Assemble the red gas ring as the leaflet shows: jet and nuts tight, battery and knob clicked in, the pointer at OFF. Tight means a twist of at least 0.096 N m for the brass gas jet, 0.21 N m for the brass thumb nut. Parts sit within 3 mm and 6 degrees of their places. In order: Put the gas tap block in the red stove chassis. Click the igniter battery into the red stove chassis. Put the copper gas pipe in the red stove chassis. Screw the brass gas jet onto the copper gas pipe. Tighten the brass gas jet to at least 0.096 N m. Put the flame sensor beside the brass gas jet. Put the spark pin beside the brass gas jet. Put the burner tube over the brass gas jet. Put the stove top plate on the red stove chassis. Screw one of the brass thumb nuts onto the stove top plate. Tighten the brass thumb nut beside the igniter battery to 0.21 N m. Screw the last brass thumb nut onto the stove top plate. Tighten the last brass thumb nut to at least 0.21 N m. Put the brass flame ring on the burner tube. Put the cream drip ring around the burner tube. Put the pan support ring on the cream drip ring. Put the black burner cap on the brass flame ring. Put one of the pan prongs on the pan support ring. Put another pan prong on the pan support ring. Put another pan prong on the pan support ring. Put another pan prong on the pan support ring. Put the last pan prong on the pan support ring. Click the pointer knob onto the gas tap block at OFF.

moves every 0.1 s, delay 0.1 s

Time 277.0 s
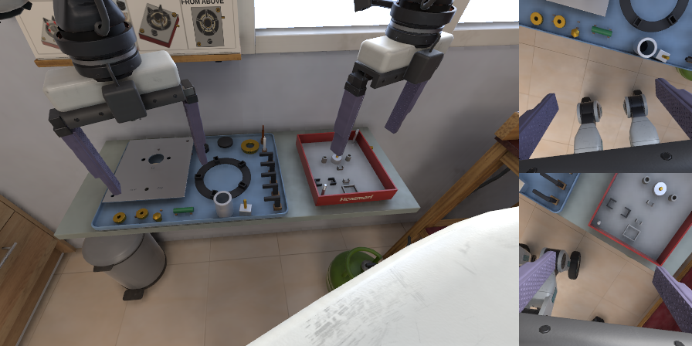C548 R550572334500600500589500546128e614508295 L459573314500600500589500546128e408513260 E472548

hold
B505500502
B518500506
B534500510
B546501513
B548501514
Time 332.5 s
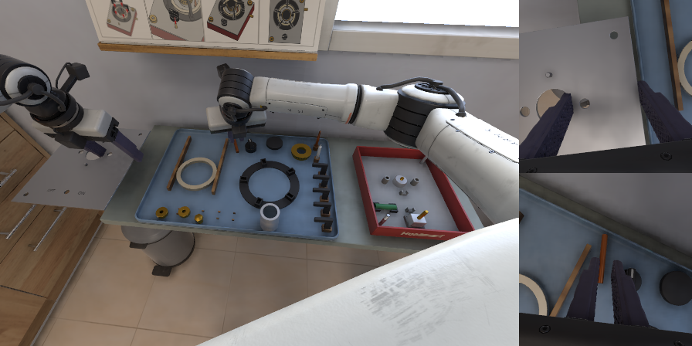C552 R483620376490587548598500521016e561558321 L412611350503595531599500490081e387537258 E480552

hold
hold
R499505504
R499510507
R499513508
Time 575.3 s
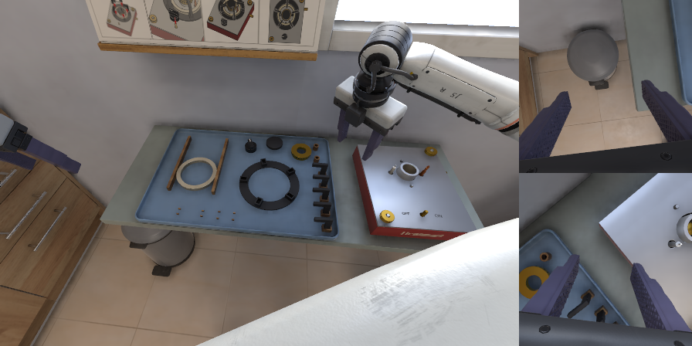C552 R558608353518596519566503425068e609557302 L388598330503595531599500490093e373531236 E480552

R480504505503483498500
R480504504503483497500
R480504505503483497500
R480504505503483497500
R480504505503483497500
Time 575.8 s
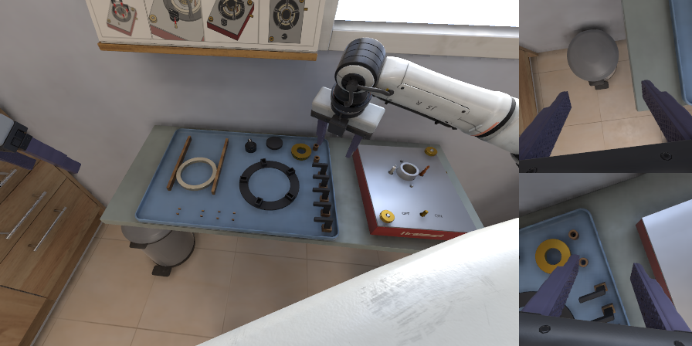C552 R547610356515594530587502450068e604559305 L388598330503595531599500490093e373531236 E480552

R479505505503483497500
R482508508502486498500
R484511511502488499500
R486513513502489500500
R485514513503490500500
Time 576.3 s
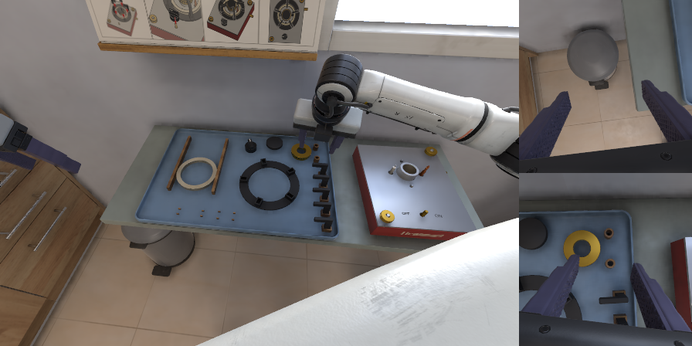C552 R538614361510592538597500476068e600561307 L388598330503595531599500490093e373531236 E480552

R486513513503490500500
R487512512502490500500
R492507507501494500500
R497503502
hold
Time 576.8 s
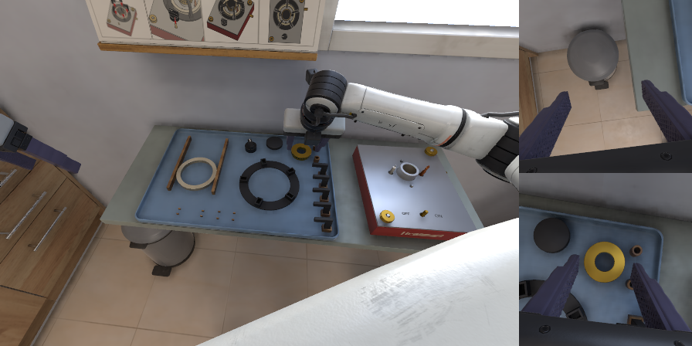C552 R531620366504591542600500490068e597563308 L388598330503595531599500490093e373531236 E480552

hold
R501505502500500500503
R501510503
R501512504
R501511504500500500495
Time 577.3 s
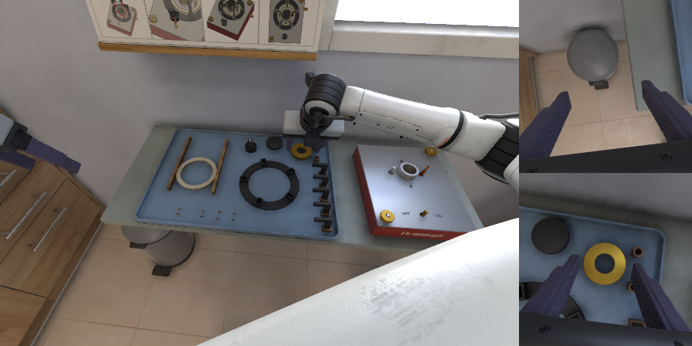C552 R532623367504591542600500490071e597564308 L388598330503595531599500490093e373531236 E480552

R500509503
R499506503
R500505503
R501505502
R500503501
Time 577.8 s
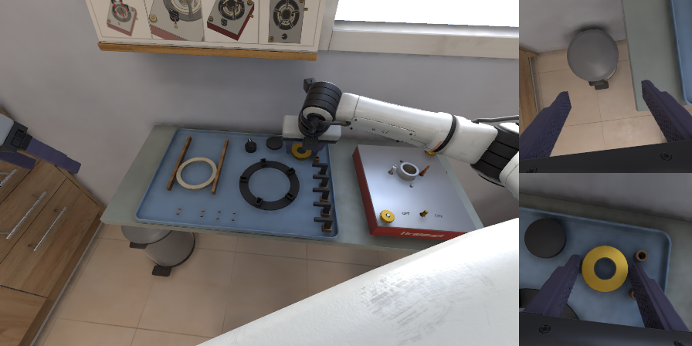C552 R532627369504591542600500490066e596565308 L388598330503595531599500490093e373531236 E480552

hold
hold
hold
R500500500501500500494
hold
hold
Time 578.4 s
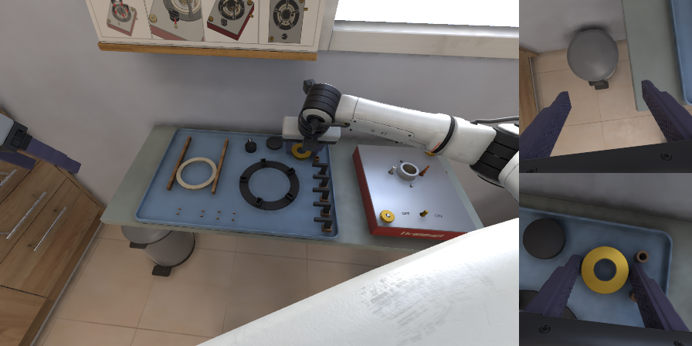C552 R532628369504590543600500490066e596565308 L388598330503595531599500490093e373531236 E480552

hold
R500500500499500500494
hold
R500500500500500500494
hold
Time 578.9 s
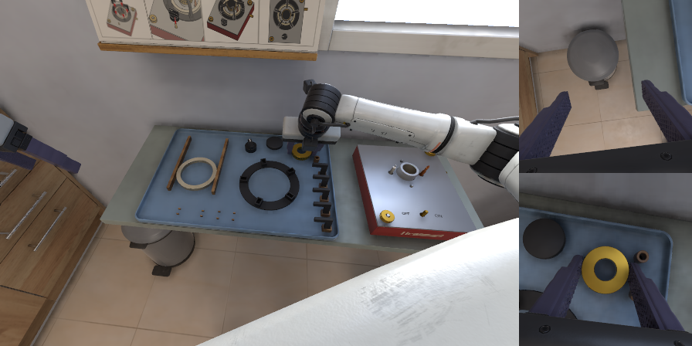C552 R532628369504591542600500491059e596565308 L388598330503595531599500490093e373531236 E480552

hold
hold
R500494500
R501488499
R501483497
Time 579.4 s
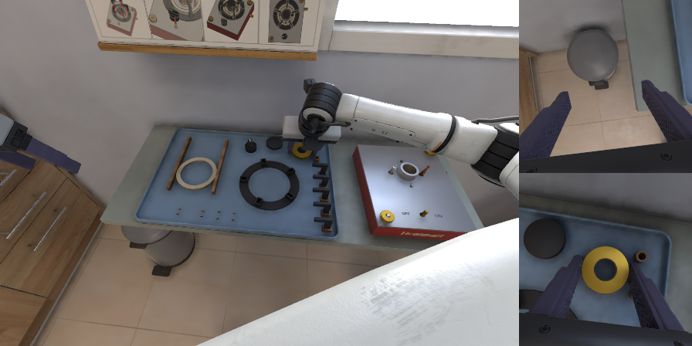C552 R532625369504591542600500491059e597564308 L388598330503595531599500490093e373531236 E480552

R502481494
R502480493
R503481493500501500500
R510484493500507500500
R519487492500515500500
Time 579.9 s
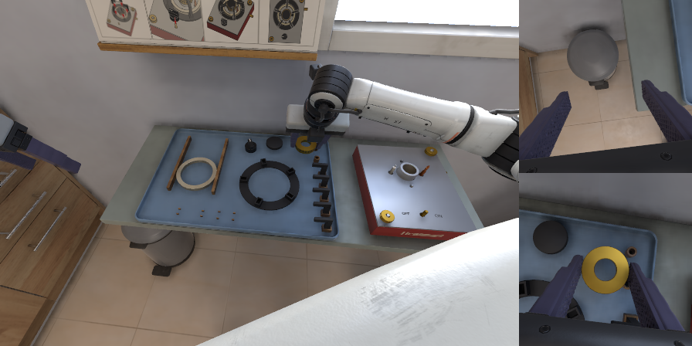C552 R534616365506590542599500486059e599561308 L388598330503595531599500490093e373531236 E480552

R523488492500518500500
R523488492500518500500
R523489491500518500500
R522489490500518500500
R522489490500519500500
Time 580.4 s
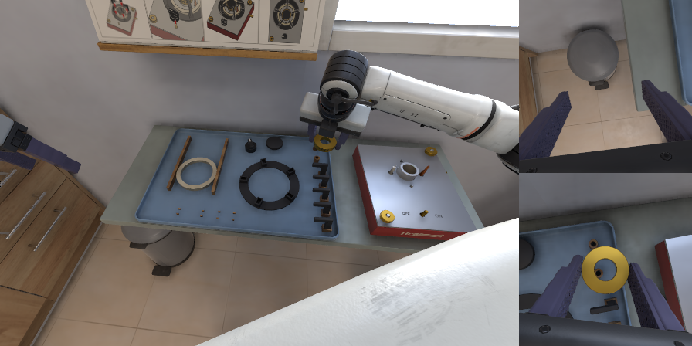C552 R546610361518590539590501457059e602559306 L388598330503595531599500490093e373531236 E480552

R522488491500519499500
R522488490499518499500e505490500
R522489489499518500500e508485499
R523493490500518500500e510486497
R524497490500517500500e510487495
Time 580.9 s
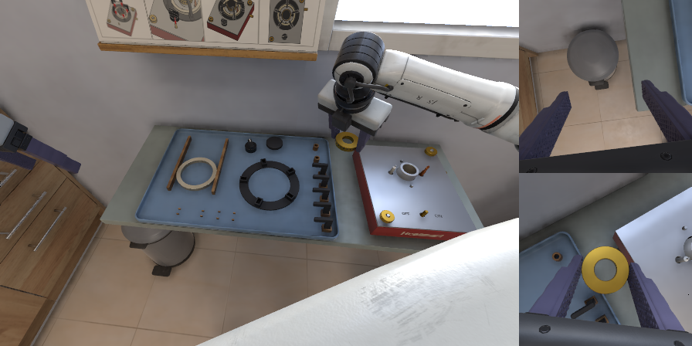C552 R559604355531591529567500426059e606553305 L388598330503595531599500490093e373531236 E480552

R524499489500517500500
R524498489500517500500e510492494
R524499489500517499500
R524498489500518500500e509492493
R524498489500518500500
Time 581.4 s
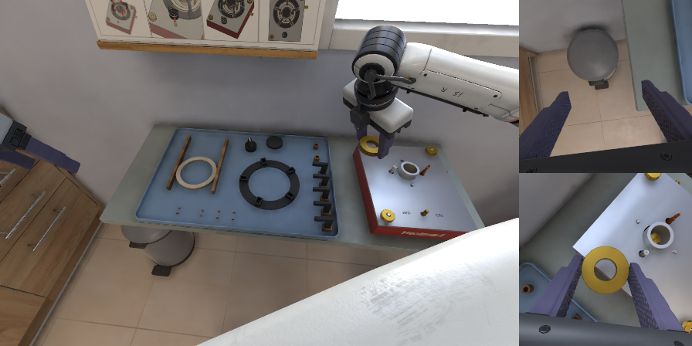C552 R571603350538590519542501409059e611549302 L388597330503595531599500490093e373531235 E480552

R524499489500517500500e510491491
R523499488499517500500
R523498489500517500500
R523498488500517499500
R522499489500517499500
